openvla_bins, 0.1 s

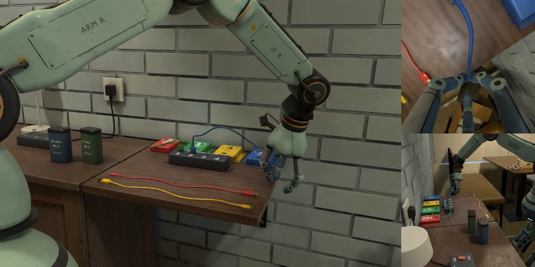R 187 110 874, -18 85 49, 98 13 14, 27, tips 0 -9 147, 9 6 147, -39 22 147. Base. Camera 1159, 1 -97 -26

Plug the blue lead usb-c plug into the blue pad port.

128 127 126 130 127 128 33 128 128 128 128 128 128 130 127 128 128 128 128
